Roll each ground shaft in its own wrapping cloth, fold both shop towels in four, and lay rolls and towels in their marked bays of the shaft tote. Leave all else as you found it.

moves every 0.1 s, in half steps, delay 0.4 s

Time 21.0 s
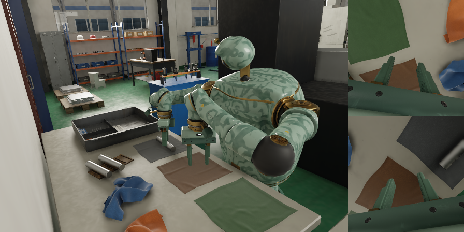C519 R482616493495600499509501600046e472580563 L514604423497600494400497501046e553566366

R510498475498482501500 L504510499498532501500
R510500475499482503500 L502512499498532501500
R510500475501484502500 L503512501497532499500e504510499
R510500475500484500500 L503512501497532499500e504510499
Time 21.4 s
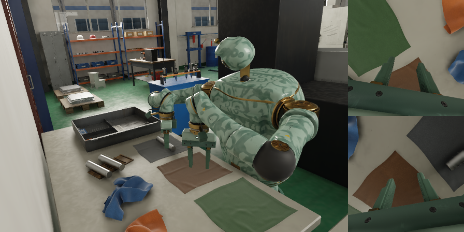C519 R484616488494600499496501600046e469579557 L515606423496600494403498525046e554569366

R511498474500482500500 L504510499498532501500
R511500474501482502500 L504512500500532500500
R511500474499482503500 L504512499500532500500e504516499
R511500474498482501500 L503512501498532501500e504508499
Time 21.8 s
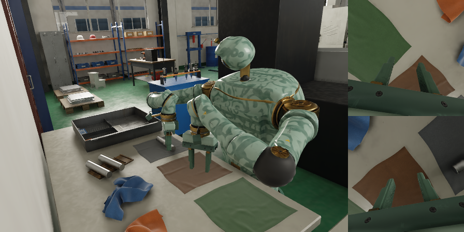C519 R486617483493600498483500599046e468578552 L515609423495600493412498547046e554573366

R512498476500484500500 L503512501497532499500
R514498475501484502500 L504512500497532499500
R514500475501482502500 L504512500498532501500
R511500479499484503500 L503510501500528500500
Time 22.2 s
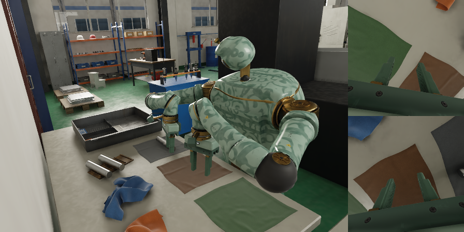C519 R488617477493600497471500596046e467577545 L516612423493600494425499566046e555577365

R510498481498488501500 L503510503500524500500e506504498
R509498486500490500500 L503506501498518501500
R506498489500492500500 L503504501498512501500
L501502502500506500500
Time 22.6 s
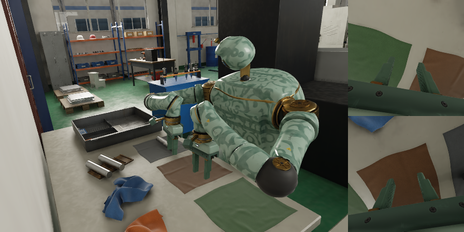C519 R490617472492600497459499591046e466577539 L517614423492600494443500582046e556580365

R502500499
hold
hold
hold
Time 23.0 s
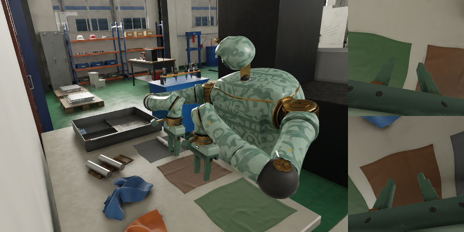C519 R492617469492600496453500588046e466576536 L517616423492600495453501588046e556581365

hold
B499499500
B498495501
B495488501
L501498502 B493482502
B490476502
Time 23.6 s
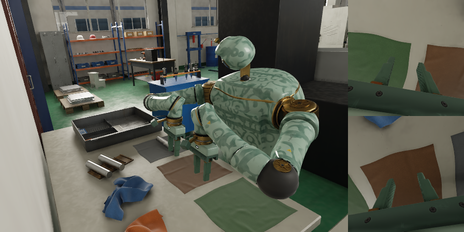C519 R492617469492600496453500588046e466576535 L517616423492600495453501588046e556581365

R501498502 B488471503
B485466504
B483461504
B482456504
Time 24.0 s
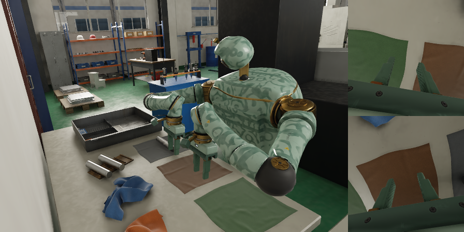C519 R492617473492600496453500588046e466576540 L517616428492600495453500588046e556581370

B481452505
B479449506
B478447506
B477446506
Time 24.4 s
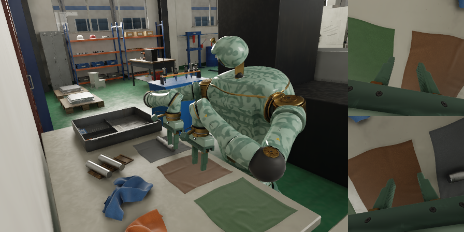C519 R491617487492600496452500588046e464576554 L516616442492600495452500588046e557581385

B477445505
B477444505
B477445506
B477447506
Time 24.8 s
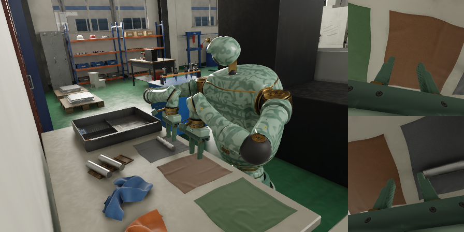C519 R488617508492600496450500587046e461576574 L515616463492600495450501587046e556581406

B478449505
B480452505
B482456505
B483459504
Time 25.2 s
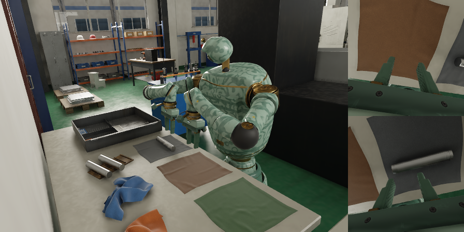C519 R486617531492600496449500586046e457576597 L513616487492600494449501586046e555581431

B485464503
B487469503
B489475503
B492481502
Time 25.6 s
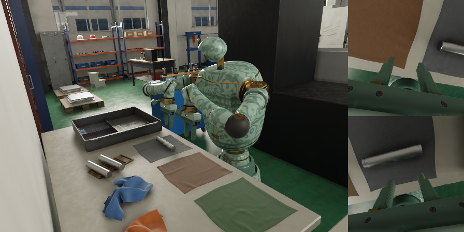C519 R483617552492600495448500585046e454576616 L511616507492600494448501585046e554581452

B495487501
B497493501
hold
hold
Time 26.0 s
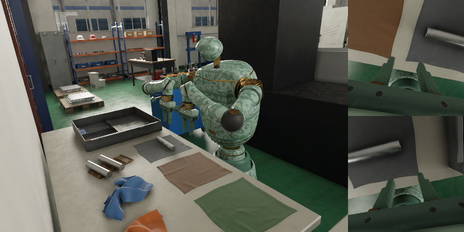C519 R481617565492600495447500585046e451576630 L510616521492600494447501585046e553581466

hold
hold
R502500499500506500490 L500498496501500502540
R504500494499512498500 L502498489500500504540
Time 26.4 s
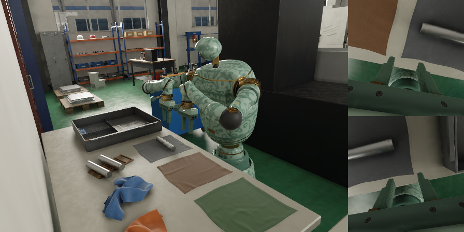C519 R481617569492600495447500585046e450576633 L509616525492600494447501585046e553581470

R507502491501520497500 L504498481498502507540
R510502488501526497500 L502496478499502509519
R509504486501528497500 L501496474500502511500
R509504486500530496500 L500498472500502511500
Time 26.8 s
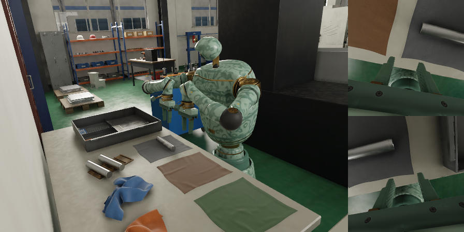C519 R481617568492600496448500585045e450576633 L509616524492599494447500585056e553582470

R511506485499532496500e504502481 L500498472500502511500
R511506485499534496500e504500481 L500496472500500511500
R511506485500532496500 L501496474500500511500
R511508485500532496500 L500498477500502511500
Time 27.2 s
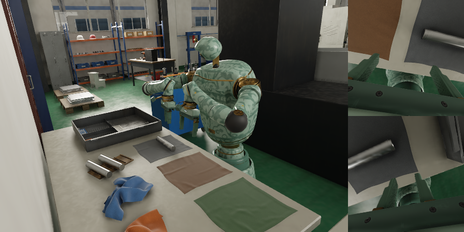C519 R483617566494600497463500593036e451578629 L509615520485599494448497585105e559584467

R511508483501532497500e504502481 L498498477500502511500
R511508483501532497500e504500481 L498498477498502511500
R511508483500532496500 L498498477498502511500
R511508485500532496500 L498498479500502511500
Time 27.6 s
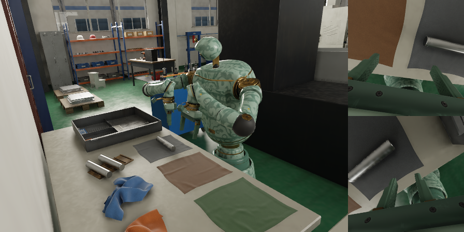C519 R484619563496600499486501599036e452579625 L509615514478597495449493586105e565588465

R509508486499532498500 L497498480500502511500
R511508483499532498500e506502483 L497498480499502513500
R512508480500532500500e505500481 L494500479499502515500e529536508
R513508478500532500500e507498478 L494500479499502515500e528538511
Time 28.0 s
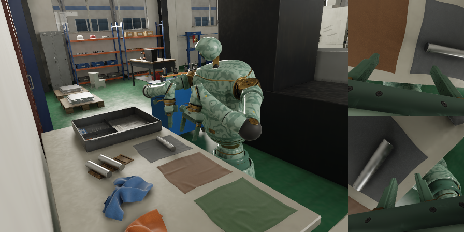C519 R487621559499600500510500600036e453581621 L509614509470595495451489586105e572592464

R513510478500532500500e507500478 L494500479499504513500
R511510479500532500500e507504480 L492500479499504513500
R512510480500532500500 L492500479499504515500
R514510480498532501500e510510481 L493502481499502515500
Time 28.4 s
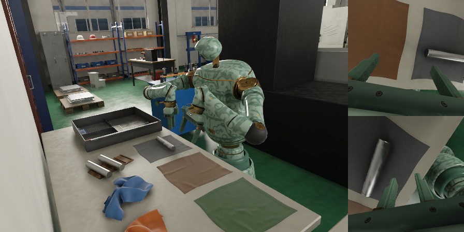C519 R488623555500600500533500594036e454582617 L508614504461592495453485587105e578598465

R510514481498534501500e507504484 L494500483499502515500
R509516486500534500500e506508487 L493498488499504515500
R507520491500532500500e505510492 L495498491499504515500
R506524493500530500500e505510496 L495498493499502513500
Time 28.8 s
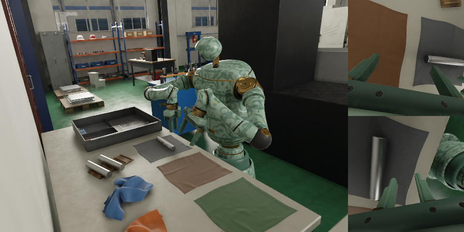C519 R491625551500600500554499584036e456583612 L506615500452588496458481589105e583604467

R505530496500526500500e504516500 L497498497499502513500
R502538499500522500500 L498498501500504511500
R500538500500516500500 L499498503501504508500
R500532500498510501500 L499498503500502506500
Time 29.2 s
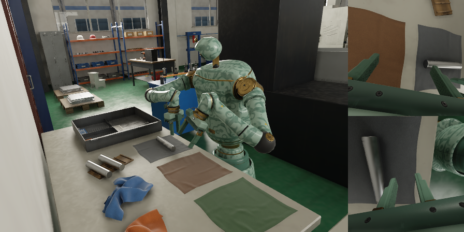C519 R493629547500600500573500568036e457585609 L504615497443582498462476589105e589611470

R501518502
R501506502500502500500
hold
hold
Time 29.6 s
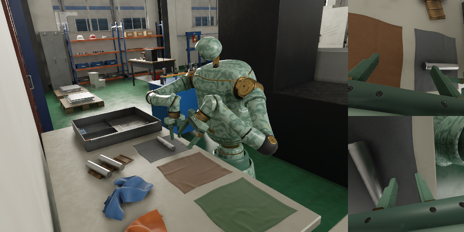C519 R493636547500600500583500555036e459589610 L504614496437577499466473590105e592614473

hold
hold
hold
L503498501
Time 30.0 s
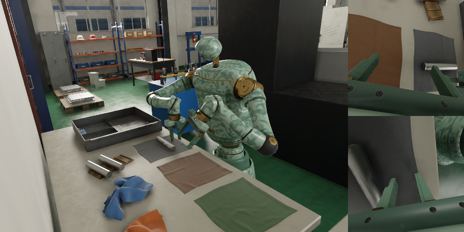C519 R493638547500600500585500553036e459591610 L504614496436576499467473590105e592615474

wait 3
R500500500
R501502502
R501504502
R501504502
R500504500
R502504499
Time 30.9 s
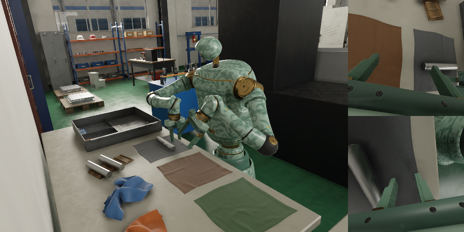C519 R493638547500600500584500553036e459591610 L504614497436577499467473590105e593615474

R502504499
R502504499
R501504502
R501504502
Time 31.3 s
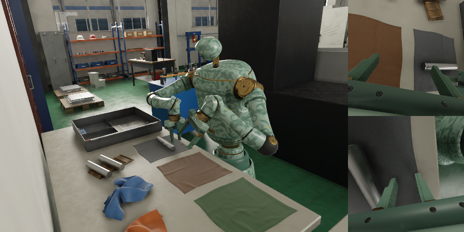C519 R493639547500600500585500553036e459592610 L504614497436577499467473590105e593615474

R501504502
R500504500
R500504500
hold
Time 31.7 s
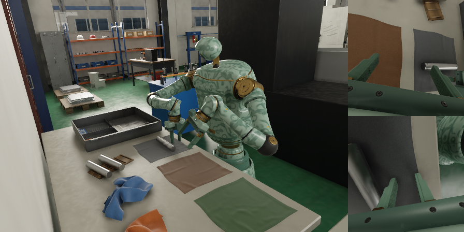C519 R493641547500600500584500554036e459592610 L504614497436577499467473590105e593615474

R500506500
hold
R500500500500500500497
R500500500500500500490
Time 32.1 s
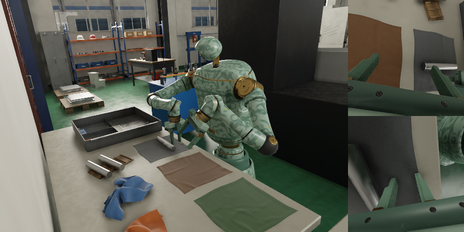C519 R493641547500600500584500553037e459593610 L504614497436576499467473590105e593615474

hold
R501500502498500501509
hold
R501500502500500500500
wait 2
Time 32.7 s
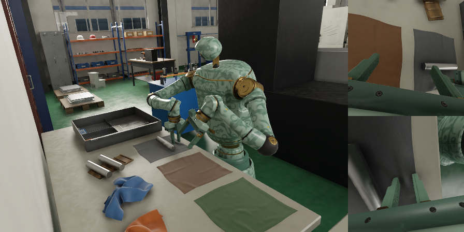C519 R493641547500600500584500554027e459593610 L504614497436577499467473590105e593615474

R500502500
R500504500
hold
hold
R497504499500500500492
R495504498
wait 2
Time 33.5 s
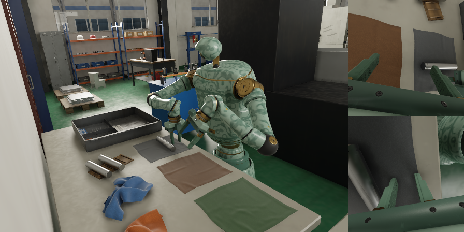C519 R493641547500600500584500554036e459593611 L504614497436576499467473590105e593615474

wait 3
R497504497498500501492
R494504496
R494504496
hold
hold
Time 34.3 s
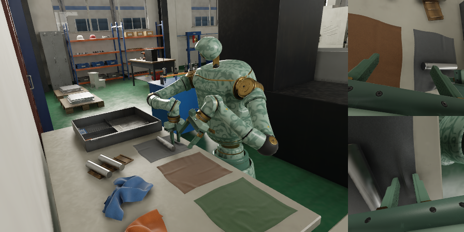C519 R492641547501600500584500554028e459593611 L504614497436576499467473590105e593615474

hold
hold
hold
R495504498500500500492
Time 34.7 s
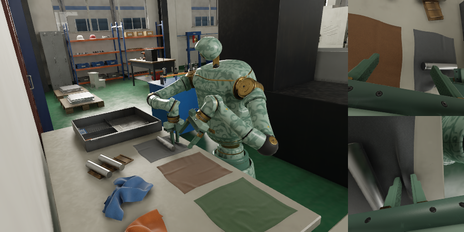C519 R492641546500600499584500554020e459593611 L504614497436576499467473590105e593615474

R492504497
hold
hold
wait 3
R495504498501500502494
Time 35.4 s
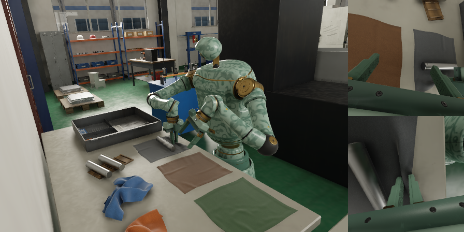C519 R491641545501600500584500554012e459592611 L504614497436576499467473590105e593615474

R494504496501500502494
R495504498
R497504499500500500495
hold
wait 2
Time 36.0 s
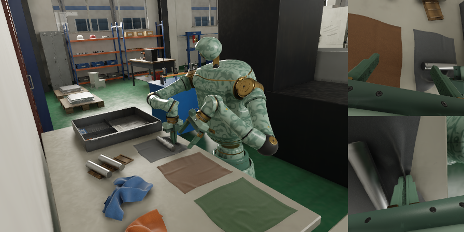C519 R490641545500600500584500554004e459592610 L504614497436576499467473590105e593615474

hold
R498500501499502498500
R498494501501502497500
R497486499502500495500
R497480497503500492500
R494478496506500489500
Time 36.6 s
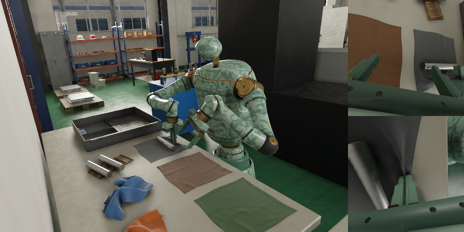C519 R490641545500600500584500554002e459592610 L504614497436576499467473590105e593615474

R492476497509500486500
R492478495509500486500
R491480493509500486500
R489480494509500486500
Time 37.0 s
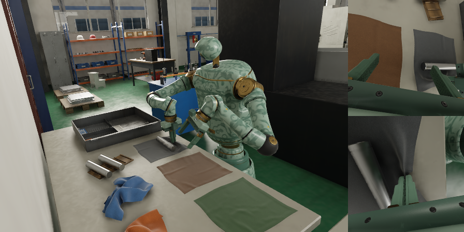C519 R489639545505600502584495553002e459591610 L504614497436576499467473590105e593615473

R489482494509500486500
R488486492509500486500
R488490492509500484500
R486492492509500484500
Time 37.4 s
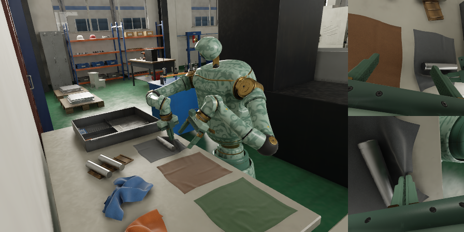C519 R487634543516598509583482553002e459588608 L504614497436577499467473590105e593615473

R486492492509500486500
R488494492508500488500
R491496493506502489500
R492498497505500492500
